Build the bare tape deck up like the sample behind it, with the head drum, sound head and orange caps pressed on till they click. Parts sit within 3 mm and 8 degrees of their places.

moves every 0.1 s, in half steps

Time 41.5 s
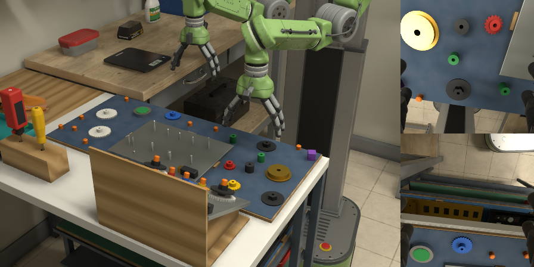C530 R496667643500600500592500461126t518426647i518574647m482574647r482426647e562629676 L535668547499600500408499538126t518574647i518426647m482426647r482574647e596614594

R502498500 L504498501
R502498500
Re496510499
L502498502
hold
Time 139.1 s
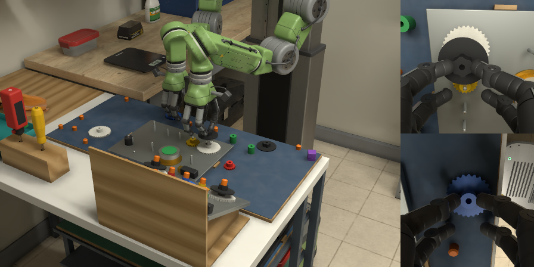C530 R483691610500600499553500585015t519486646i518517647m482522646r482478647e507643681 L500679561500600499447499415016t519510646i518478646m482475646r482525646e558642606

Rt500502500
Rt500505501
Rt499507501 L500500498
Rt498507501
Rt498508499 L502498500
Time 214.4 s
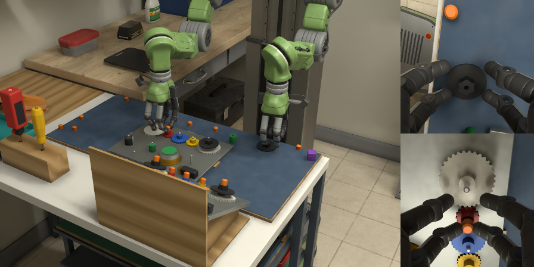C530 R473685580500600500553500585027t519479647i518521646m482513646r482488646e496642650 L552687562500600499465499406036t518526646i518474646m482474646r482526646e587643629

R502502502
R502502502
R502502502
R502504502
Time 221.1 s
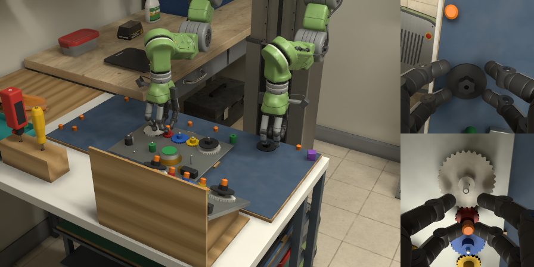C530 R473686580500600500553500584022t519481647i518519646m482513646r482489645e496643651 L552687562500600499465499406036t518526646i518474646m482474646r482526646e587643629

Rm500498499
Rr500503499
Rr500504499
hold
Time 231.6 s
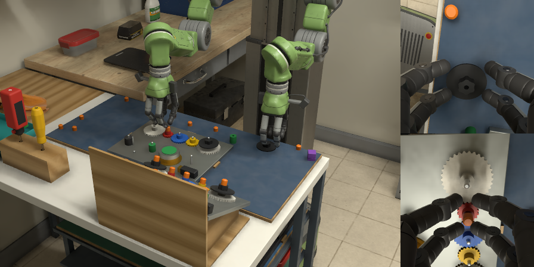C530 R473682580500600500553500585008t519489646i518512646m482510647r482489647e496641650 L552687562500600499465499406036t518526646i518474646m482474646r482526646e587643629

Rt500504500i500496500m500495500r500505500
Rt500504500i500496500m500496500r500505500
Rt500504500i500496500r500504500
Ri500496500
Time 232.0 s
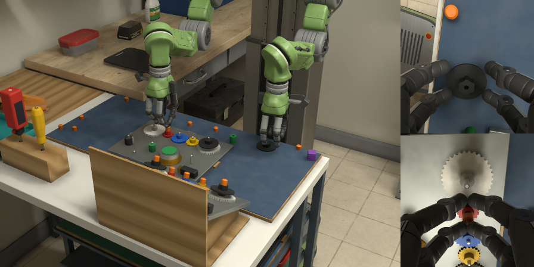C530 R473682580500600500553500585000t519494646i518508647m482507647r482493647e496641650 L552687562500600499465499406036t518526646i518474646m482474646r482526646e587643629

Rt500501499i500498499m500496498r500504498
Rt500505498i500492497m500490496r500510496
Rt500509495i500486493m500484492r500516492
Rt500511495i500484492m500481491r500519491
Ri500484492
R502502502r500518491
R502504502
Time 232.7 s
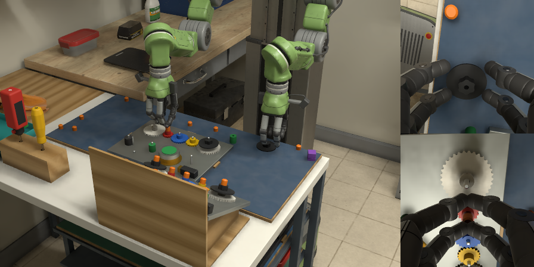C530 R473682580500600500553500585000t519495646i518506646m482505647r482494647e496641650 L552687562500600499465499406036t518526646i518474646m482474646r482526646e587643629

R500504502
R499506504
hold
R499508504
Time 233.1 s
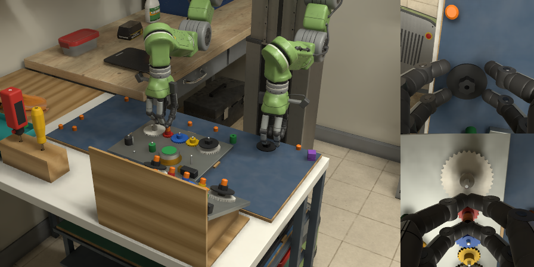C530 R473682580501600499553500584000t519495646i518506646m482505647r482495647e496641650 L552687563500600499465499406036t518526646i518474646m482474646r482526646e587643629

hold
R501510506
hold
R501510504
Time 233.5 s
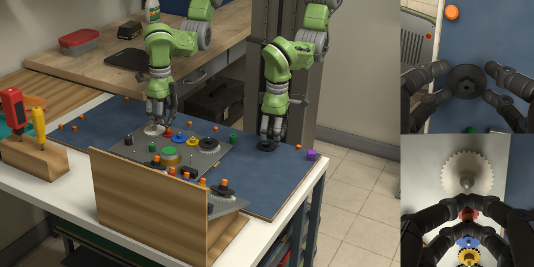C530 R473683580501600499554500584000t519495646i518506646m482505647r482495647e496642650 L552687562500600499465499406036t518526646i518474646m482474646r482526646e587643629

R501512504
R501514506
hold
R499516506
hold
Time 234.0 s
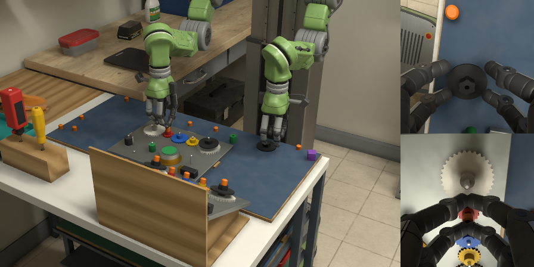C530 R473683580501600499553501585000t519495646i518506646m482505646r482495647e496642650 L553687563500600499465499406036t518526646i518474646m482474646r482526646e587643629

R500500502500500500500
R500500502502500500500
hold
hold
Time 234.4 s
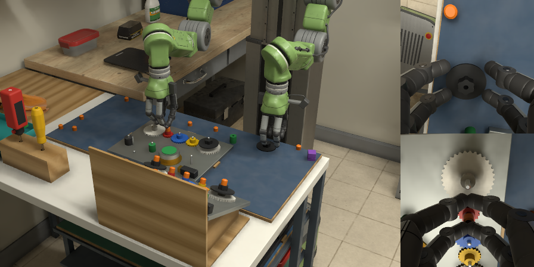C530 R473683580501600499553500585000t519495646i518506646m482505647r482495647e496641650 L552687562500600499465499406036t518526646i518474646m482474646r482526646e587643629

hold
hold
Rt500508496i500488494m500486493r500515493
Rt500501498i500495497m500494496r500507496
Rt500490500i500508500m500508499r500493499
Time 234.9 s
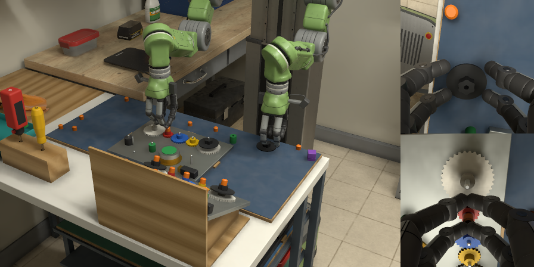C530 R473683580501600500553500585000t519494645i518506646m482505646r482494647e496641650 L552687562500600499465499406036t518526646i518474646m482474646r482526646e587643629

Rt500484501i500515501m500516500r500485500
Rt500486501i500515501m500516501r500485500
hold
hold
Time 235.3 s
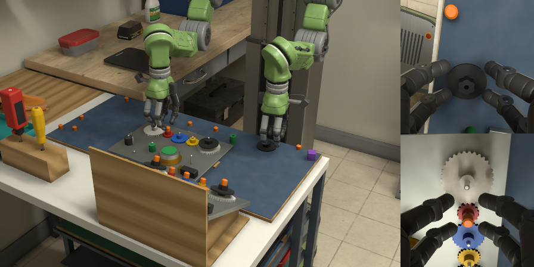C530 R473683580501600500553500585026t519479646i518521646m482521647r482479646e496642650 L552687562500600499465499406036t518526646i518474646m482474646r482526646e587643629

hold
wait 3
R502502502
R502508502
R502510502502500502500
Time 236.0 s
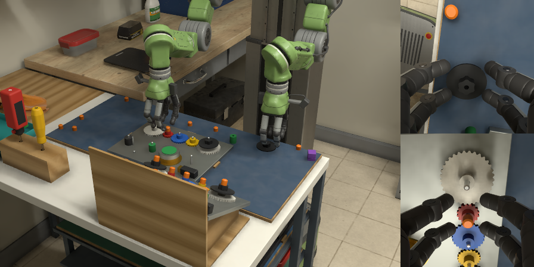C530 R473684580501600500553500585027t519479646i518522646m482522647r482478646e496642650 L552687562500600499465499406036t518526646i518474646m482474646r482526646e587643629

R502510502
R502510502
R502508502
hold
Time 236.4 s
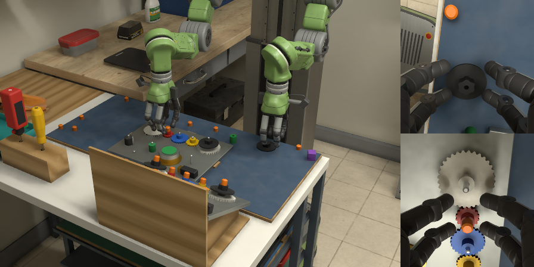C530 R473686580500600501553500585027t519479646i518522646m482522647r482478646e496642651 L552687562500600499465499406036t518526646i518474646m482474646r482526646e587643629

R499500504
hold
hold
Rt500503500i500497500m500496500r500503500
Rt500504500i500496500m500495500r500505500
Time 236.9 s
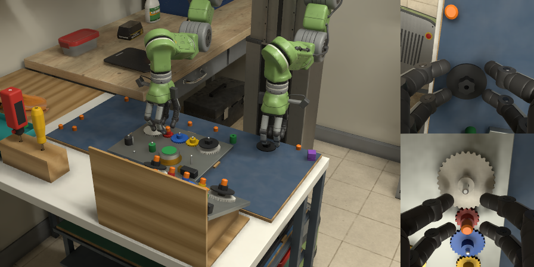C530 R473686580500600500553500585026t519479646i518521646m482522647r482479646e496643651 L552687562500600499465499406036t518526646i518474646m482474646r482526646e587643629

Rt500504500i500496500m500495500
Rt500504500i500496500m500495500r500505500
Rt500504500i500496500m500495500r500505500
Rt500504500i500496500m500495500r500505500
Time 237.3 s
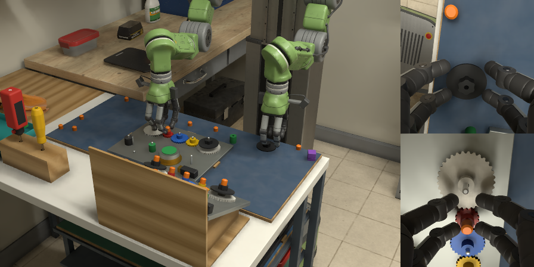C530 R473686580500600500553500585016t519485646i518516646m482515647r482485646e496643651 L552687562500600499465499406036t518526646i518474646m482474646r482526646e587643629

Rt500504500i500495500m500494500r500505500
Rt500504500i500495500m500494500r500500499
Rt500504500i500495500m500499499r500500499
Rt500504500i500495500m500500499
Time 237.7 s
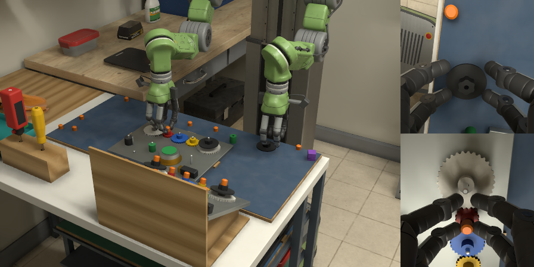C530 R473686580500600500553500585006t519489646i518511646m482512648r482485647e496643651 L552687562500600499465499406036t518526646i518474646m482474646r482526646e587643629

Rt500504500i500495500r500500501
Rt500504500i500495500r500500501
Rt500502500i500498500m500499499r500501500
Rt500502499i500495498m500493498r500506498
Rt500506496i500490494m500487495r500512495
Rt500510494i500484491m500482492r500517492
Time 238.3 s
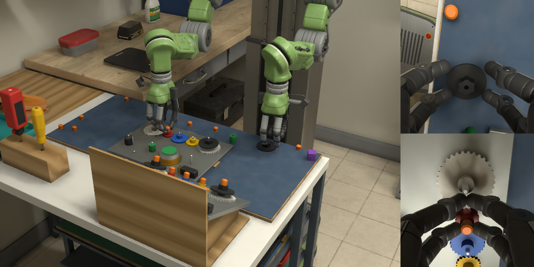C530 R473686580500600501553500585000t519494645i518505645m482511646r482487646e496643651 L552687562500600499465499406036t518526646i518474646m482474646r482526646e587643629

Rt500509495
Ri500486493r500515493
Rm500484493
hold
R500496500
R500494500
R500492502
R500492502
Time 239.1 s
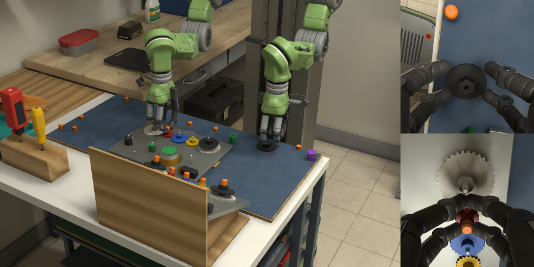C530 R473686580500600501553500585000t519494645i518505645m482511646r482487646e496642651 L552687562500600499465499406036t518526646i518474646m482474646r482526646e587643629

hold
hold
hold
hold
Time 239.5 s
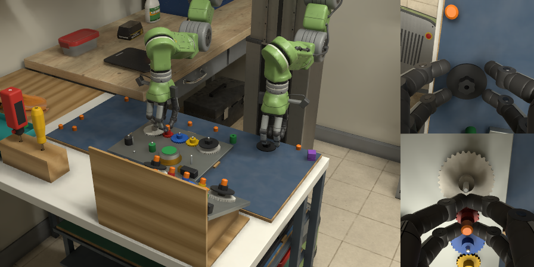C530 R473685580500600500553500585000t519494645i518505645m482511646r482488646e496642651 L552687562500600499465499406036t518526646i518474646m482474646r482526646e587643629

hold
R502496502
R502494502
hold
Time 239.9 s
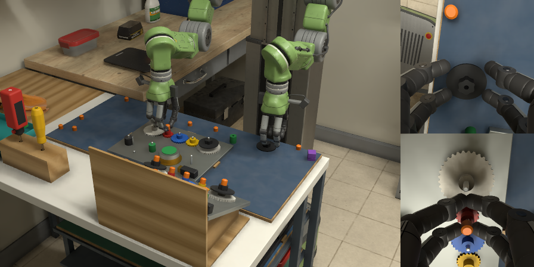C530 R473685580500600500553500585000t519494645i518505645m482511646r482488646e496642651 L552687562500600499465499406036t518526646i518474646m482474646r482526646e587643629

R500496502
R500496502
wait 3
R502498502
hold
R502500502
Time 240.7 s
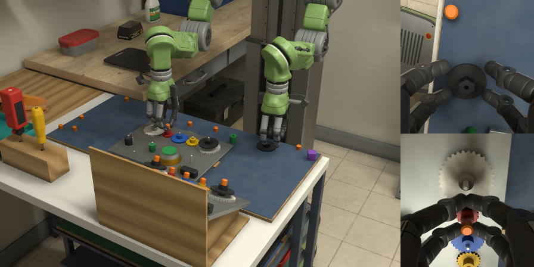C530 R473684580500600500553500585000t519494645i518505645m482511646r482488646e496642650 L552687562500600499465499406036t518526646i518474646m482474646r482526646e587643629

R499502504
R500502502
R502502502
R502502502
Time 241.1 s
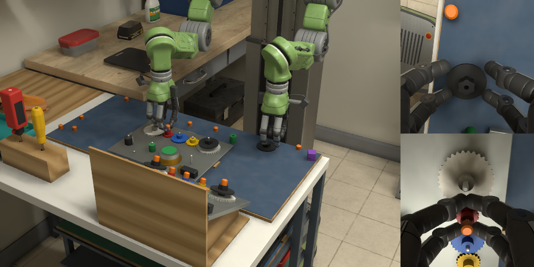C530 R473685580500600500553500585000t519494645i518505645m482511646r482488646e496642651 L552687562500600499465499406036t518526646i518474646m482474646r482526646e587643629

hold
R500502502
hold
R500502502
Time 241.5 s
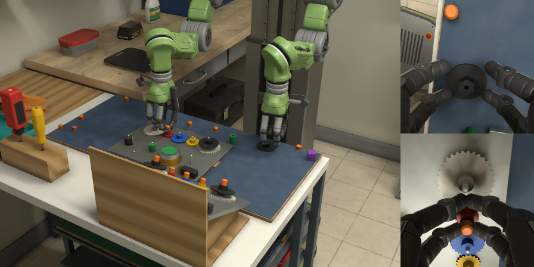C530 R473686580500600500553500585000t519494645i518505645m482511646r482488646e496642651 L552687562500600499465499406036t518526646i518474646m482474646r482526646e587643629

R500502502
hold
hold
Ri500487493r500514494
Rt500503498i500493496m500490495r500509496
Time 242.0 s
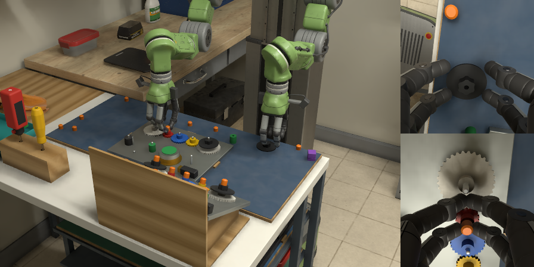C530 R473686580500600500553500585000t519494645i518505645m482511646r482488646e496642651 L552687562500600499465499406036t518526646i518474646m482474646r482526646e587643629

Rt500493500i500505499m500501498r500500499
Rt500487501i500514501m500508500r500493501
Rt500488502i500515502m500509501r500493501
Ri500511502m500508501r500493501
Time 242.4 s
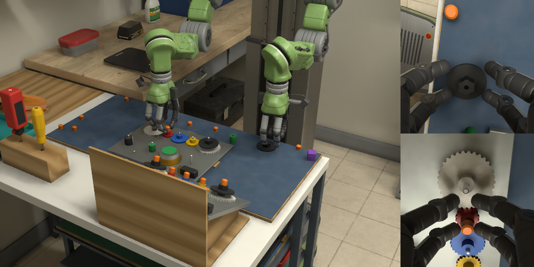C530 R473686580500600500553500585016t519483646i518515646m482517646r482483646e496642651 L552687562500600499465499406036t518526646i518474646m482474646r482526646e587643629

Rm500504501r500497501
Rm500501500r500499500
hold
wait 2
R500494502
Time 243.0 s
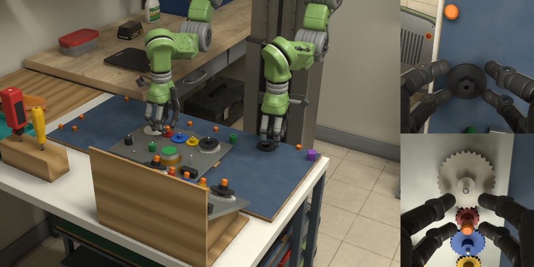C530 R473686580500600500553500585023t519480647i518520646m482520646r482480646e496642651 L552687562500600499465499406036t518526646i518474646m482474646r482526646e587643629

R500488502
R502484502498502500500
R502484502
R500484502
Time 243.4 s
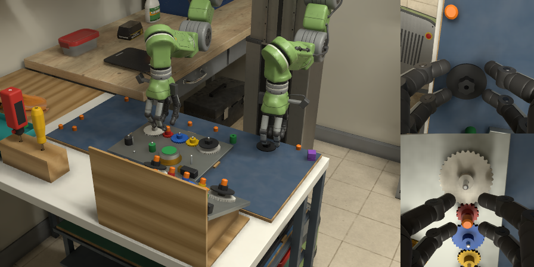C530 R473683580500600499554501584023t519480647i518520646m482520646r482480646e496642651 L552687562500600499465499406036t518526646i518474646m482474646r482526646e587643629

R500486500
hold
hold
hold
Rt500506499i500495500m500495500r500505500
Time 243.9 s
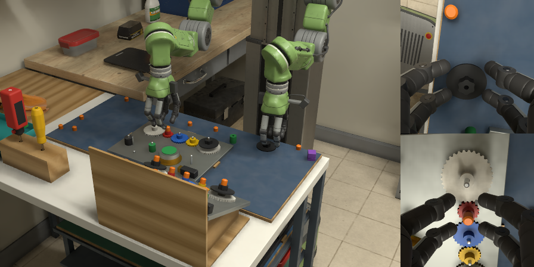C530 R473682580500600500554500584023t519480647i518520646m482520646r482480646e496641650 L552687562500600499465499406036t518526646i518474646m482474646r482526646e587643629

R499498504
Rt500506500i500495500
Rt500505500i500495500m500495500r500505500
Rt500504500i500495500m500495500r500505500
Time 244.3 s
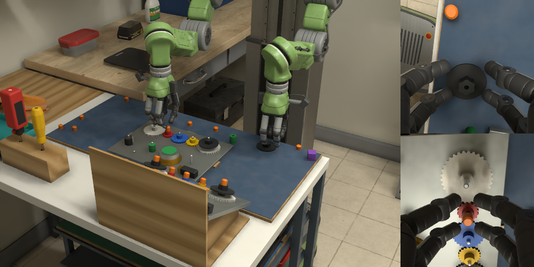C530 R473682580500600500554500584011t519487647i518514647m482515646r482485646e496641650 L552687562500600499465499406036t518526646i518474646m482474646r482526646e587643629

Rt500505500i500495500r500505500
Rt500505500i500495500m500495500r500505500
Rt500505500i500495500m500495500r500505500
Rt500504500i500495500m500495500r500505500
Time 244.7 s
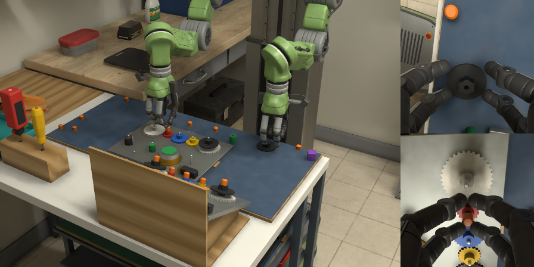C530 R473682580500600500554500584000t519493647i518509647m482510647r482490647e496641650 L552687562500600499465499406036t518526646i518474646m482474646r482526646e587643629

Ri500495500m500495500r500505500
Rt500503499i500496498m500497499r500503499
R500498502t500507497i500490495m500491496r500509496
Rt500512495i500484492m500485493r500515493
Rt500513494i500482491m500483492r500517492
Ri500482491m500484492r500516492
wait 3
R500500502
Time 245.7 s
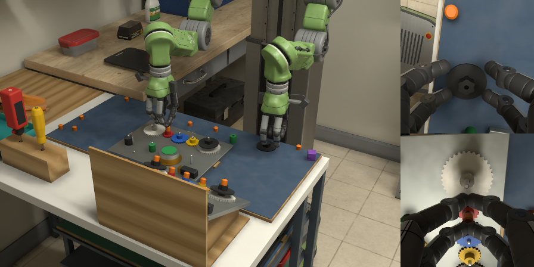C530 R473682580500600500554500584000t519496647i518507647m482506646r482495646e496641650 L552687562500600499465499406036t518526646i518474646m482474646r482526646e587643629

R500504502
R501506504
R501504504
hold
